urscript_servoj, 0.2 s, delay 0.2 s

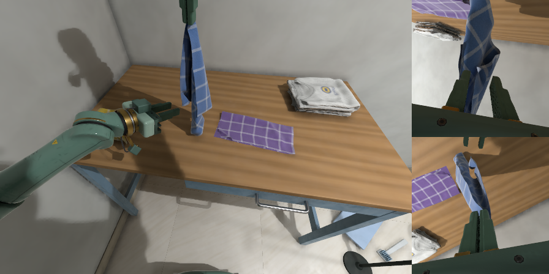R joints 134 -6 -101 46 146 -109 110, 602 35 1178, 30 5 -95, 38 91 17, 2. L joints 45 47 -45 120 52 -37 26, 565 103 954, 68 -67 -28, 70 71 0, 30. Torso joints 255. Base. Head 0 50. Camera 179 0 1285, 64 0 -77, 0 -100 0
servoj([2.3470, -0.0985, -1.7611, 0.8099, 2.5558, -1.8957, 1.9194]) # right
rq_move(251) # right
servoj([0.7904, 0.8197, -0.7823, 2.0871, 0.9002, -0.6530, 0.4511]) # left
rq_move(186) # left
set_torso([0.255])
set_base([0.000, 0.000, 0.0000])
set_head([-0.0013, 0.8738])

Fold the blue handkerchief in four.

rq_move(255) # right
servoj([0.8807, 0.7106, -0.8579, 1.9431, 0.9426, -0.6203, 0.3613]) # left
